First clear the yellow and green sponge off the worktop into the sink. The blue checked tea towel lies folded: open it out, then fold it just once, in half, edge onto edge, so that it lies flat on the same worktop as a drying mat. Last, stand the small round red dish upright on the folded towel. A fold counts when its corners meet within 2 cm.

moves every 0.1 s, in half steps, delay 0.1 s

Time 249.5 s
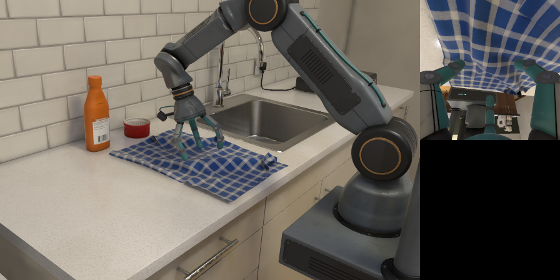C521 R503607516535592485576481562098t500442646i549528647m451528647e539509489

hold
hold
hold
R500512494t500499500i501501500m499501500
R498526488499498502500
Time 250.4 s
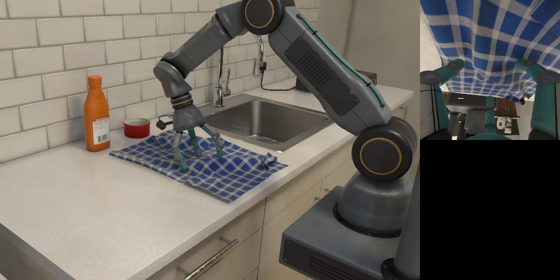C521 R503613513535593486575482563101t500441647i551529647m450529647e537511489

R501516498
hold
hold
hold
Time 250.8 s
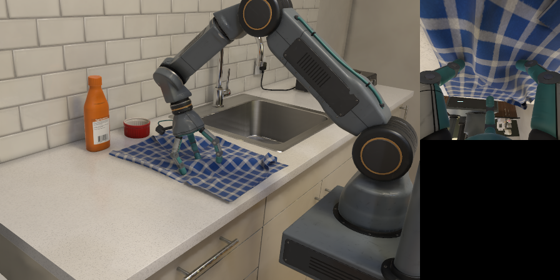C521 R502616513534593486575482563100t500442647i550531646m450529647e536512489

R504506499t500496500i504499501m497501500
R505506494t500493500i507501501m495503500
R504504493t500492500i508501501
R504504493t500492500i509501500m496502500
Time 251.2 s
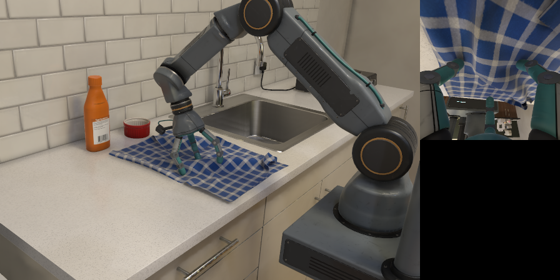C521 R502616512534593487575482563107t500438647i552532647m446532647e537511489

R504506493t500491500i510502500m497502500
R504506493t500491499i511502499m497502500
R503506491t500489498i513503499m496502500
R504506493t500490498i513503499m496502500
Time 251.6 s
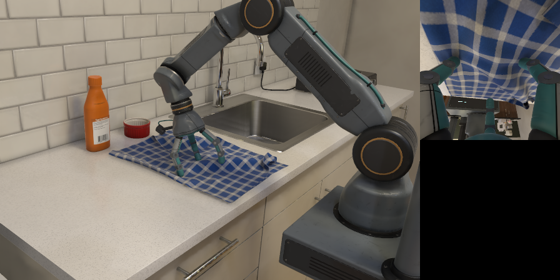C521 R503616511533593486576482563117t500432647i556533647m443533647e537511488

R504506493t500491498i515504498m496502500
R505504494t500493499i515504498m496502500
R505504494t500493499i516504497m496502500
R505504494t500496500
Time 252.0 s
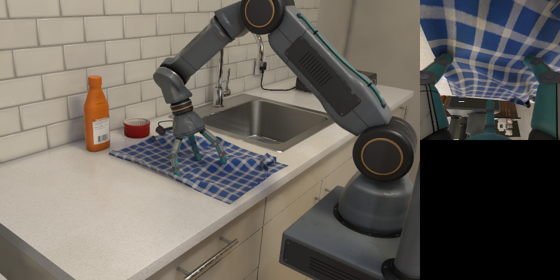C521 R503616509534593487576481563137t500420645i566539647m437536647e537510487

Rt500499501i510501497
Rt500501501
Rt500504501i504500499m501500500
Rt500510502i493496503m507496502
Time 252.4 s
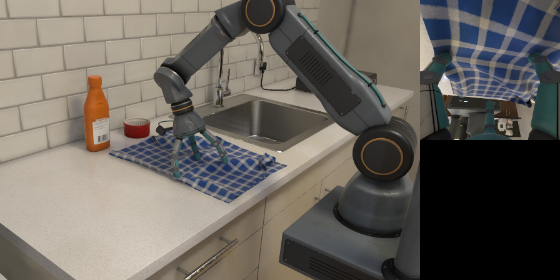C521 R503615509534593486576482563140t500420646i570540646m436537647e537510487

Rt500516503i483491505m515492503
Rt500521503i474486506m522487503
R504506499t500516502i478486504
Rt500508501i486490502m507495500
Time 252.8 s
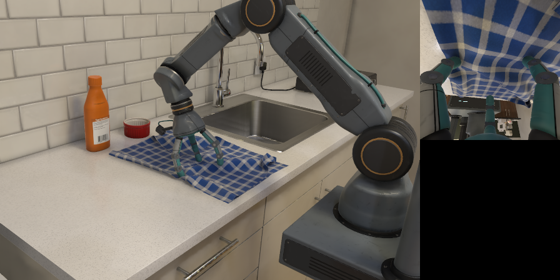C521 R503615509533593487575482563100t500441649i553534650m455526650e537510487

Rt500500499i497495500m497501499
Ri502498498m494504498
Rt500498498i503498498
Rt500501499m497502498
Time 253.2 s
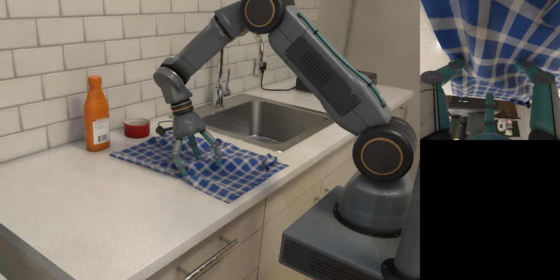C521 R503616509534593487575482563099t500441648i550532649m453527649e537510487

Rt500503499i501497499m500500498
hold
Rt500499500i502498500m499501500
Rt500491501i508501500m491505501
Rt500486501i514505500m484509500
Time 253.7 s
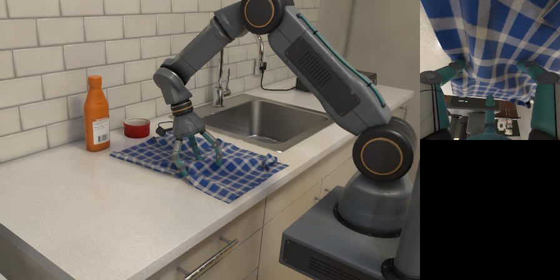C521 R503616509534593486575482563102t500441647i551533647m450529648e537510487

Rt500484500i516506499m484509499
Rt500484498i515505498
Rt500486497i514503497m495503499
Rt500489497i511502498
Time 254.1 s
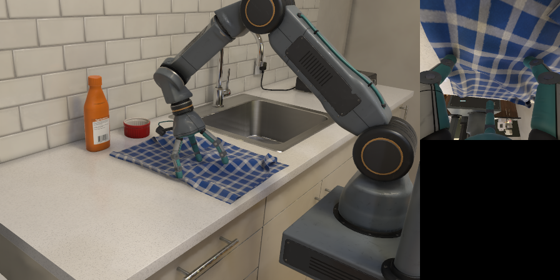C521 R503615509534593486575482563134t500425647i563539647m435538647e537510487

Ri510500498
Rt500496498
hold
Ri507499498m499500500
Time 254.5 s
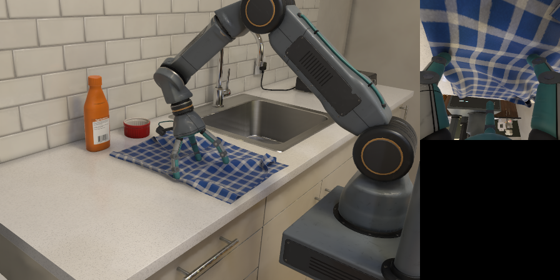C521 R503615509534593487576482563141t500418645i567540647m434538647e537510487

Rt500498500
Ri508499498m499501500
Rt500499500
Rt500499500m499501500
Rt500500501i507499498
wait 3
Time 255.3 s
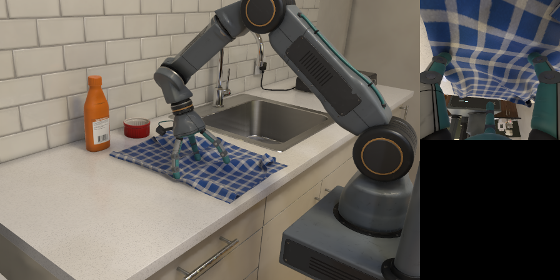C521 R503615509534593486576482563142t500419646i570539646m432540646e537510487

Ri506500499
Rm499500500
hold
R502498501t500497499i508501498m498501500
R502486501i508502498m498501500
R501458502
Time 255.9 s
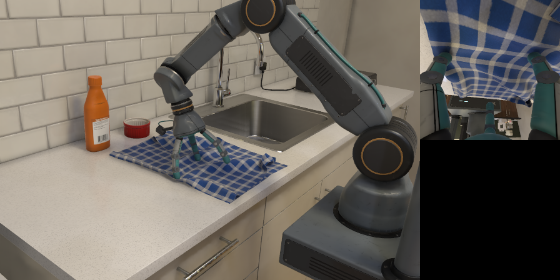C521 R503615509534593487576482563142t500419647i571539647m430540646e537509487

R502424501t500500501i502501499
R502416501t500501501i495500501
R502442499i494500501
Ri495500501
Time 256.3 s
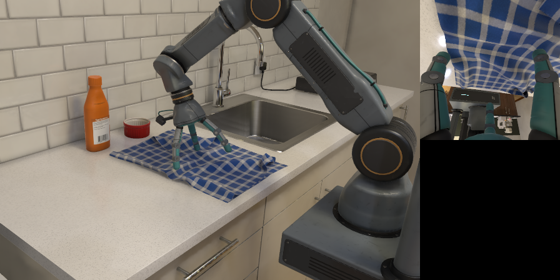C521 R503606509534593486575482563142t500417647i576541645m429541646e540506485

hold
hold
hold
R502496512498494513500t500512500i489494500m511494500
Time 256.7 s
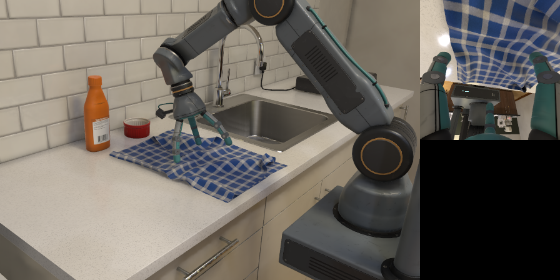C521 R503603509534593486575482563142t500418647i571541646m429541646e541505485

R501492525494490529500
R502490535491486540500t500510500i490494500m510494500
R503490537490484545500t500507500i491494500m509495500
R500490535490484545500t500506500i490494500m510494500
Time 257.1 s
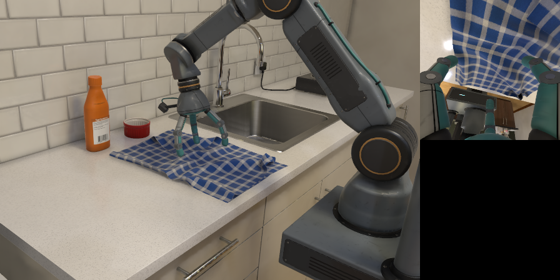C521 R503602513520597484573496568122t500430647i559535647m441534647e546502486

R498490536490484545500t500505499i490494500m510494500
R498490536490484545500t500506499i490494500m510494500
R498492536490484545500t500507500i490494500m510494500
R498494536490484545500t500508500i490494500m510494500
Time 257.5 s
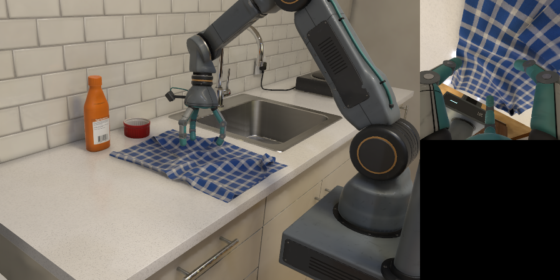C521 R501600519494597478563521575094t500440647i546526647m454526647e556497490

R496496537492484544500t500509500i490494500m510494500
R496498535502484541500t500509500i490494500m510494500
R495498533511482538500t500509500i495498500m505498500
R494500529523482535500t500509500i496498500m504498500
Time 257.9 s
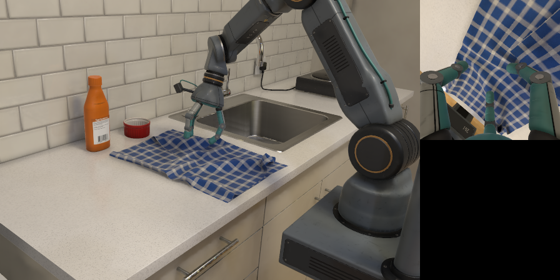C521 R500600525472593476548535581070t500451647i535520647m465520647e561496493

R492502529527480534500t500512500
R490502530531480533500t500502500i494496499m506496499
R490504530530480531500t500504500i499499500m501499500
R490504528531482533500t500504499i496498499m504497499
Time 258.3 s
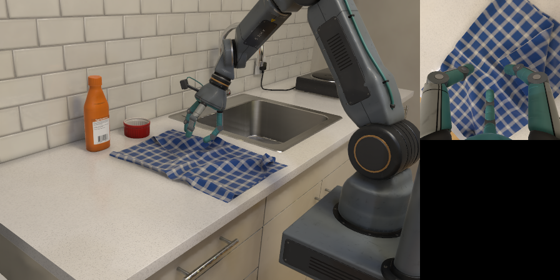C521 R498600531457589487531528591059t500458647i531518646m469518646e565494493

R490506528529482533500t500510498i491495497m509495497
R490506528531482533500t500502500i501501500m499501500
R488508529532482530500m496503501
R488508529538486522500
